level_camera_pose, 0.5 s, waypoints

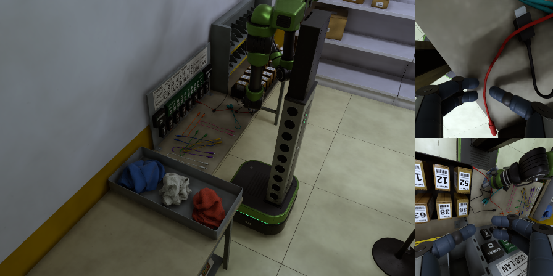R 324 1176 2114, -31 88 -36, -21 -43 -88, 24, tips 0 -21 129, 12 20 131, -12 20 131. L 316 1484 1936, 3 100 -3, -43 4 90, 15, tips 0 17 129, 12 -16 130, -12 -16 130. Base. Camera 1490, 1 67 74, 100 -1 0
R581794779469588464479457412024t500500500i500500500m500500500 L579871734503600497457504590015t500500500i500500500m500500500 B500500500

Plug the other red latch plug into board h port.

R581794778469588464479457412024 L579874734503600498457503590016i500500499m500501499
